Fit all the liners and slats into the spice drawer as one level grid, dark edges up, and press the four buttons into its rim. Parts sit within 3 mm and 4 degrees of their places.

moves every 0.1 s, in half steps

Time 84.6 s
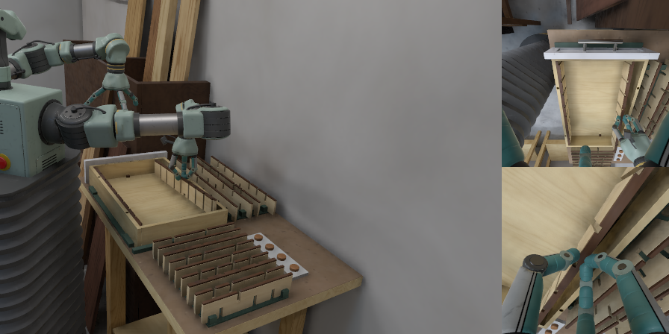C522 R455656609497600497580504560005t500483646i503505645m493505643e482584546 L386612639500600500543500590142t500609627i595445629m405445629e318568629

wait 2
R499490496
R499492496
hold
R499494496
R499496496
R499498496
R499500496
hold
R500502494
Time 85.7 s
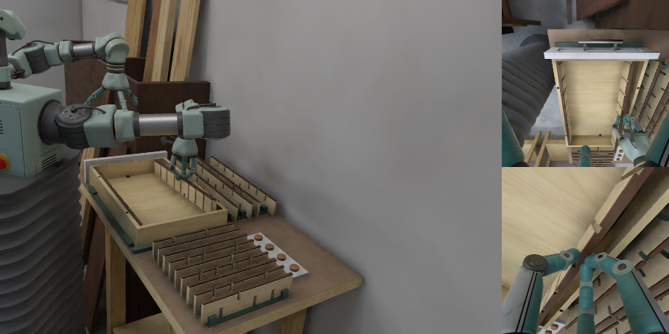C522 R454656609497600498580503560005t500484646i503505645m493505643e482585546 L386611638500600500543500590142t500609627i595445629m405445629e318568629

hold
R500504494
R500508494
R500510494
R500512494
R501514496
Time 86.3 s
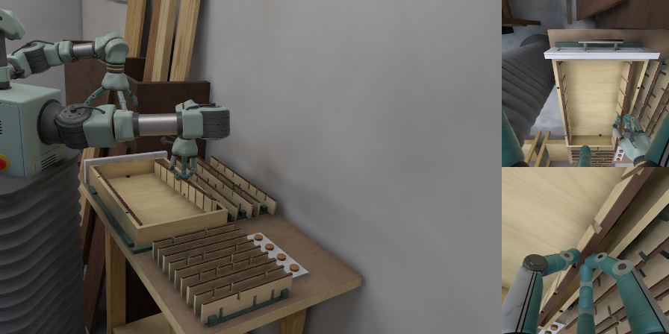C522 R454656609497600498580503560005t500484646i503506645m493506643e482585546 L386611638500600500543500590142t500609627i595445629m405445629e318568629

hold
R501516496
hold
R503518494
R501496499
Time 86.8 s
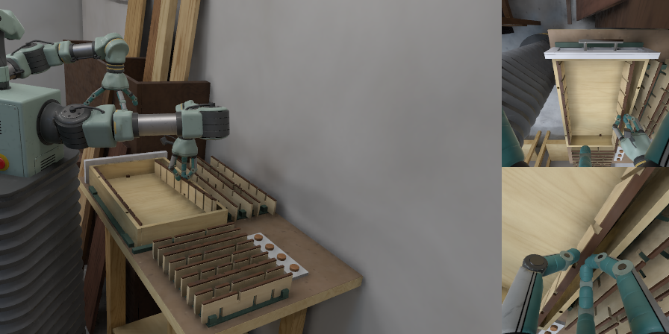C522 R454657609497600498580503560005t500484646i503506645m493506643e482585546 L386611638500600500543500590142t500609627i595445629m405445629e318568629

hold
hold
hold
hold
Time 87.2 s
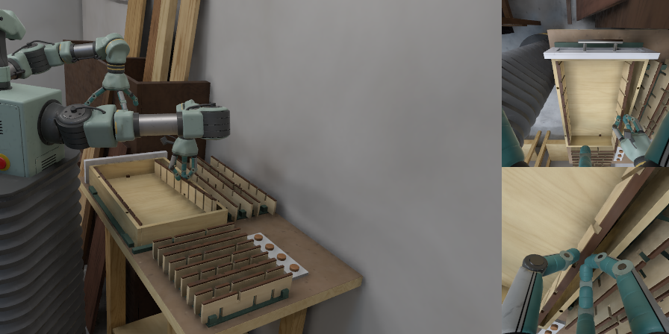C522 R454656609497600497580504560005t500484646i503505645m493505643e482585546 L387612638500600500543500590142t500609627i595445629m405445629e318568629

hold
R497496497500500500500
hold
hold
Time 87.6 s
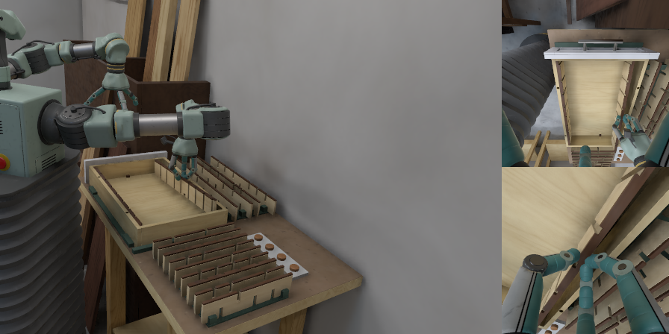C522 R454656609497600497580504560005t500484646i503506645m493506643e482585546 L386611638500600500543500590142t500609627i595445629m405445629e318568629

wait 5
Rt500518490i481486484m518489487
Rt500506498i494496496m506496497
Rt500499500i501500500m499500500
Rt500498500i502501500m498501500
Rt500497499i502501499m497501499
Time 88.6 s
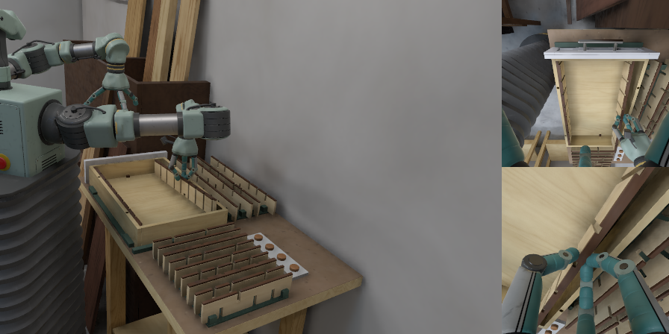C522 R454656609497600497580504560010t500481647i505507646m491507644e482585546 L386611638500600500543500590142t500609627i595445629m405445629e318568629

Rt500496500i504502500m497502500
Rt500492500i515506501m492504502
Rt500495500i517506501m491504502
Rt500499500i512503501m492503502
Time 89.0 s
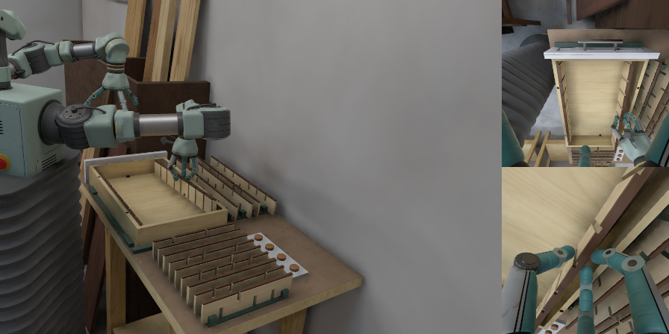C522 R454656609497600497580504560026t500475646i516511646m485510645e482585546 L386611638500600500543500590142t500609627i595445629m405445629e318568629

hold
Rm497501501
hold
hold
R497488497
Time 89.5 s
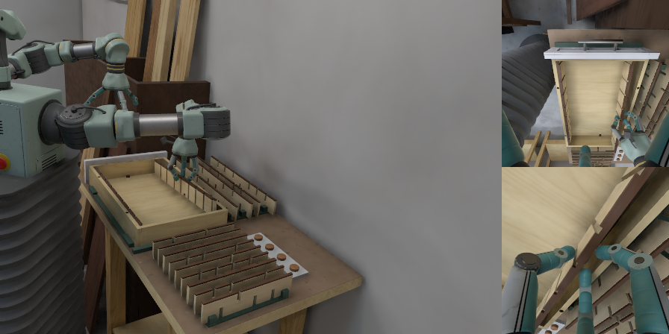C522 R454656609497600497580504560032t500476646i521512646m480512646e482585546 L386611638500600500543500590142t500609627i595445629m405445629e318568629

R500480494501500499500
R506472486
R514468475
R524474459
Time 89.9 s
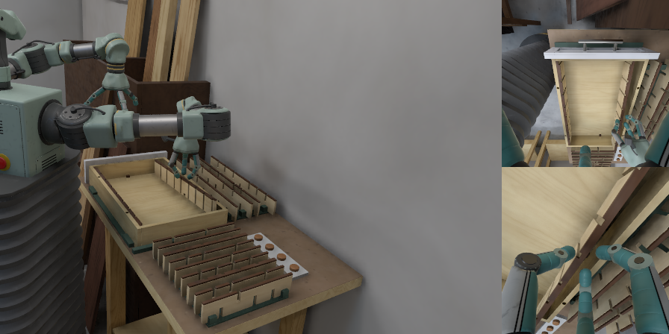C522 R456652607497600498580503560032t500476646i521512646m480512646e482585543 L386612638500600500543500590142t500609627i595445629m405445629e318568629

R532482445501502499500
R541490436
R545492432500502497500
R547490433500502497500
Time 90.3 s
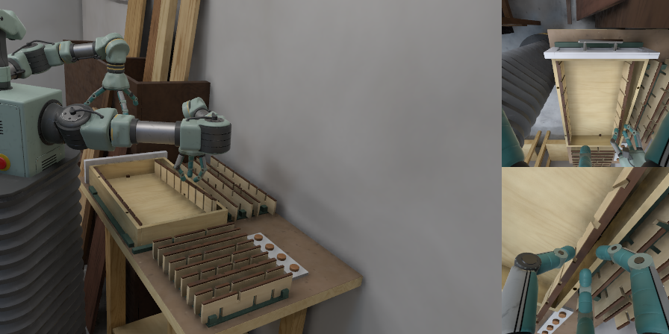C522 R462651598498600499580503560032t500476646i521512646m480512646e483589531 L386611638500600500543500590142t500609627i595445629m405445629e318568629

R547492436
R545490438501502499500
R545490438
R545488435500502497500
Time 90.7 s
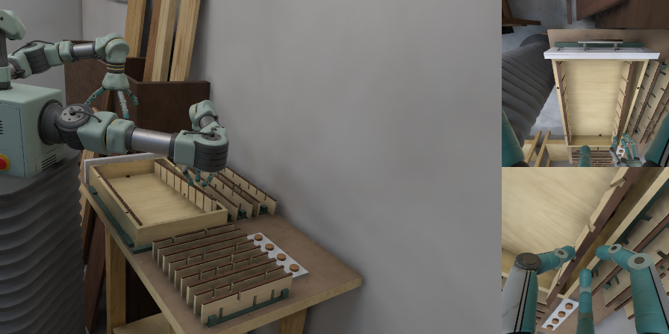C522 R471650586498600500581501559032t500476646i521512646m480512646e482597518 L386611638500600500543500590142t500609627i595445629m405445629e318568629

R545488435500502497500
R542490435500502497500
R539490435500502497500
R537490441500502497500e486504446
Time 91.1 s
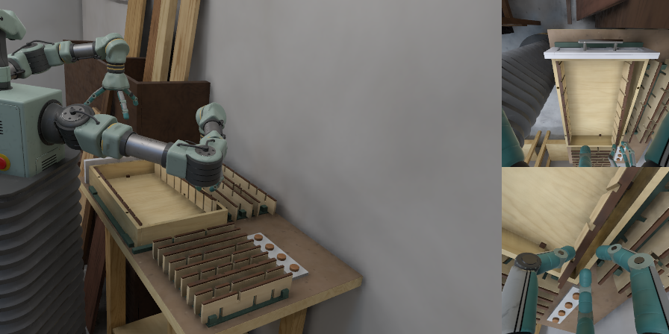C522 R478648577499600500581500558032t500476646i521512646m480512646e480602507 L386611638500600500543500590142t500609627i595445629m405445629e318568629

R532490448
R524490459e490486465
R515492470
R507494482
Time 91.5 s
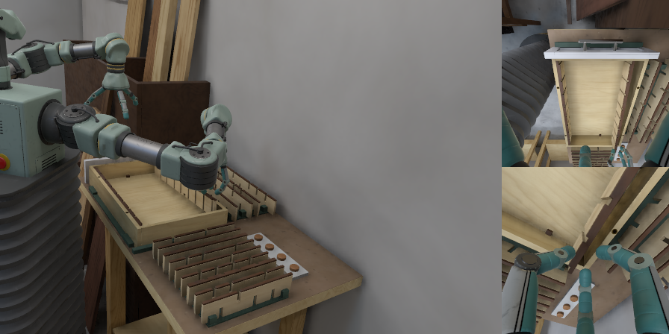C522 R483647569500600500582500558032t500476646i521512646m480512646e477602500 L386611638500600500543500590142t500609627i595445629m405445629e318568629

hold
R499496496
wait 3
R499498499
R499502499e501492501
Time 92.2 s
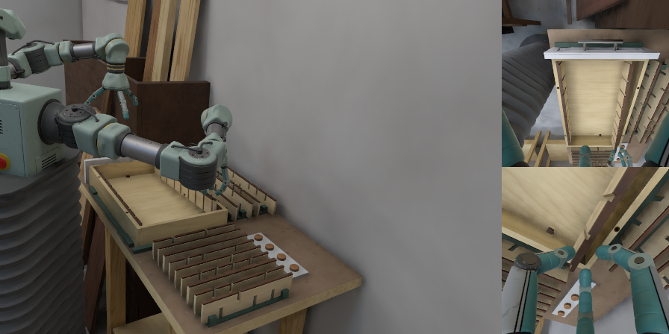C522 R483647568500600500582500558032t500476646i521512646m480512646e477601499 L386611638500600500543500590142t500609627i595445629m405445629e318568629

R499506499
R496508499
R496510499e500490500
R496510499500502500500
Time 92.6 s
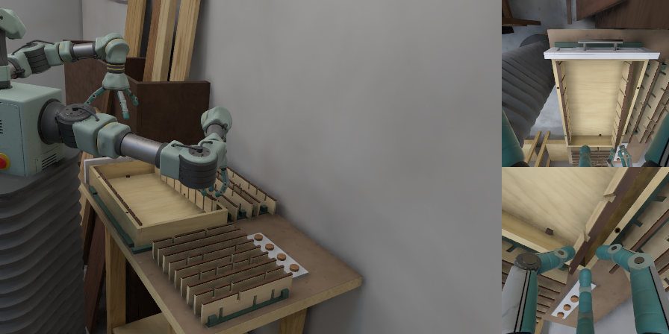C522 R483649568500600500582500558032t500476646i521512646m480512646e477600499 L386612638500600500543500590142t500609627i595445629m405445629e318568630

R497510500
R496512499e501492501
R497510500
R496508499
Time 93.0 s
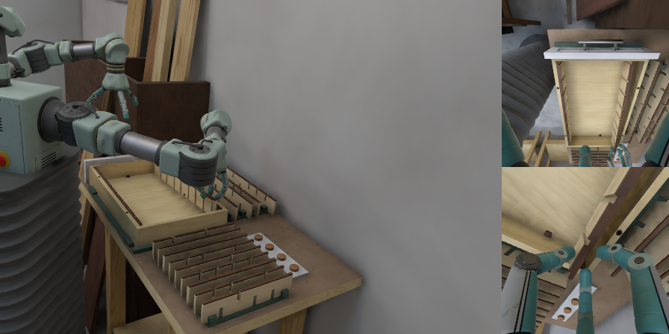C522 R483651568500600500582500557032t500476646i521512646m480512646e477599498 L386612638500600500543500590142t500609627i595445629m405445629e318568630

R496504499
R494502497
hold
hold
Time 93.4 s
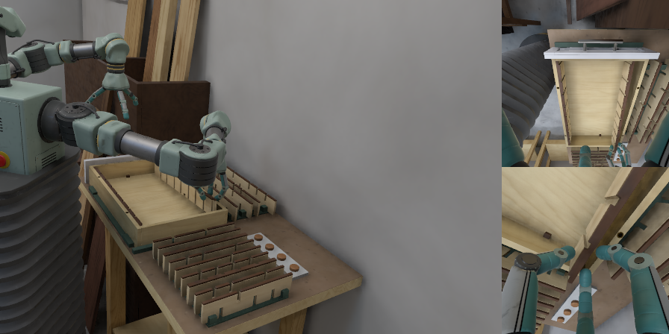C522 R483652568500600500582500557032t500476646i521512646m480512646e477599498 L386611638500600500543500590142t500609627i595445629m405445629e318568630

hold
Rt500502500i498499500m501499500
Rt500505500i496498500m504498500
hold
Rt500505500i496497500m504498500
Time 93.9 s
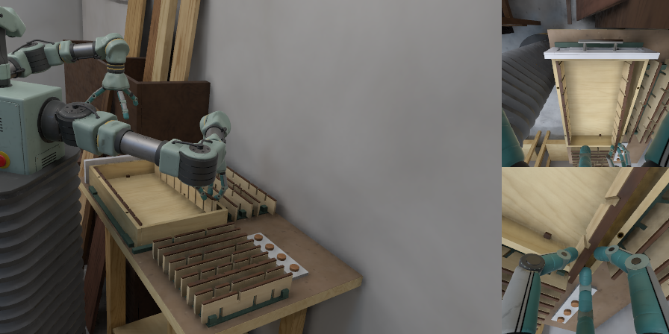C522 R483652568500600500582500557024t500481646i518511646m483510646e477599498 L386611638500600500543500590142t500609627i595445629m405445629e318568630

Rt500505500i496497500m504498500
Ri496497500m504498500
Rt500499500i496498500m504497500
R499498499i499500500m504497500
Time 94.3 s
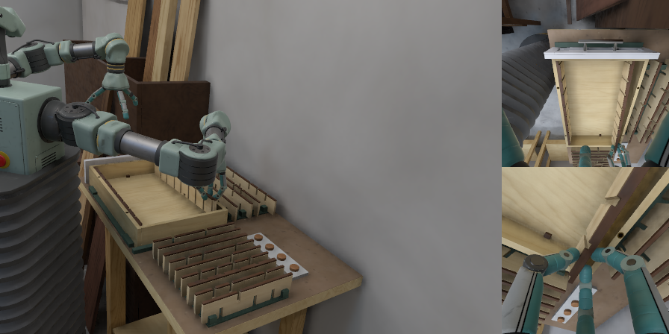C522 R483652568500600500582500557018t500482647i514508647m486509647e477599498 L386611638500600500543500590142t500609627i595445629m405445629e318568630

Ri501500500m504497500
Rm504497500
Ri501500500m505497500
Rm505496500
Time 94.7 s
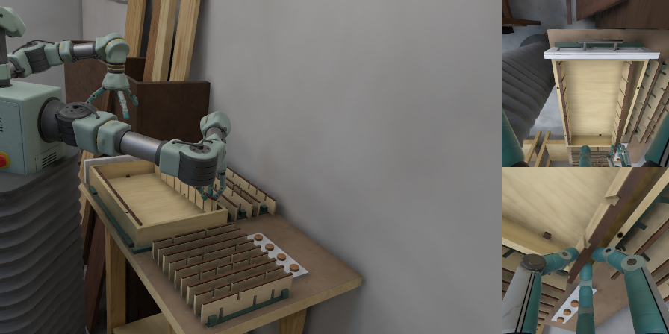C522 R483653568500600500582500557016t500481647i515509647m490507648e477599498 L386612638500600500543500590142t500609627i595445629m405445629e318568630

Rm506496499
Rt500503499i497498498m505496497
Rt500513494i484491491m516489488
Rt500522488i474485482m526483478
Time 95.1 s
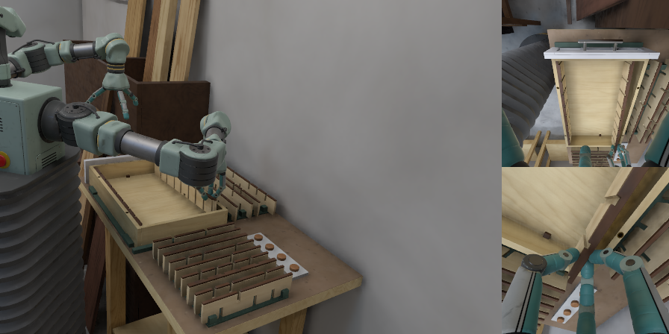C522 R483653568500600500582500557010t500482646i511507645m495506646e477599498 L386612638500600500543500590142t500609627i595445629m405445629e318568630

Rt500526484i473484478m528480473
Rt500525485i477485482m525481476
Ri476485480
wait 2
R497496497
R497498497
R497500497
R497502497m524480477
R497504497
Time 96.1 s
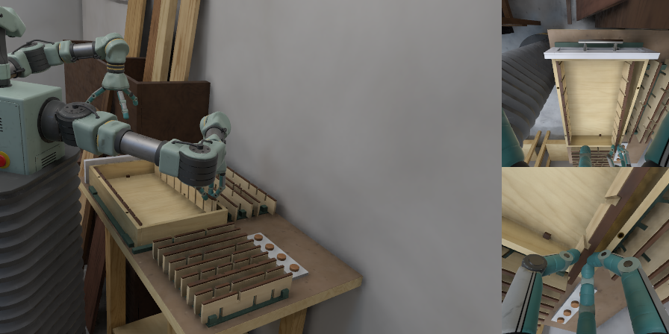C522 R483653568500600500582500557005t500484645i507506643m497506645e477599498 L386611638500600500543500590142t500609627i595445629m405445629e318568630

R497506497
R497510497
R497512497
R499514496
R500516497
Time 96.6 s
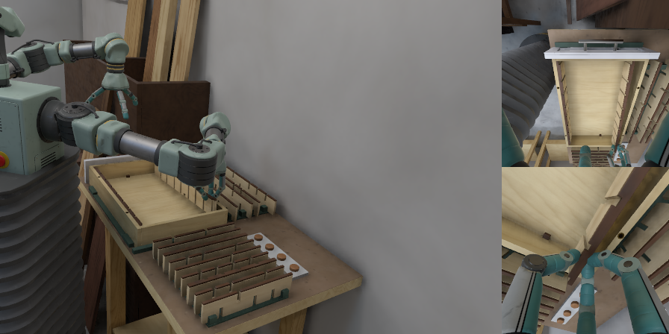C522 R483653568501600500582499557005t500484645i507506643m497506645e477599498 L386611638500600500543500590142t500609627i595445629m405445629e318568630

R499518499
R499520499m526481475
R499522496500500500500
R499524496
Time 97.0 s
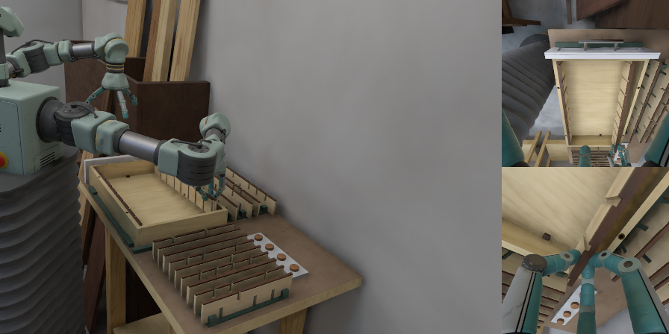C522 R483654568500600500582499557005t500485645i507506643m497506645e477599498 L386611638500600500543500590142t500609627i595445629m405445629e318568630

R499526496t500523487i477484481
R497526497
R497524497
R499522496
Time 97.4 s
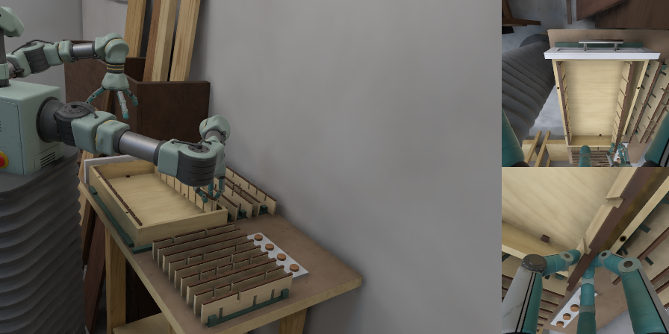C522 R483656568500600501582499557005t500485645i507506643m497506645e477599498 L386612638500600500543500590142t500609627i595445629m405445629e318568630

R500524497
R500524497
R501524496
R501522496
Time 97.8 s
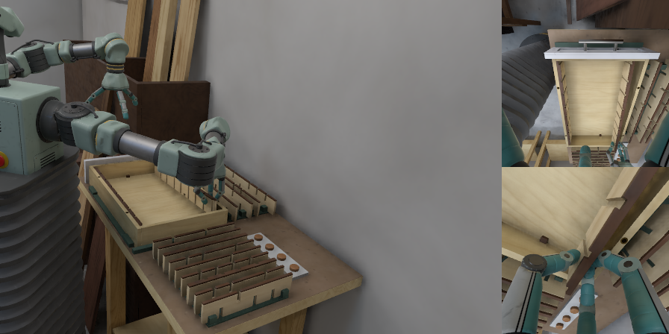C522 R483657568500600501582500557005t500485645i507506643m497506645e477599498 L386611638500600500543500590142t500609627i595445629m405445629e318568630

R500524494
R500526494
R500524494
R500522494
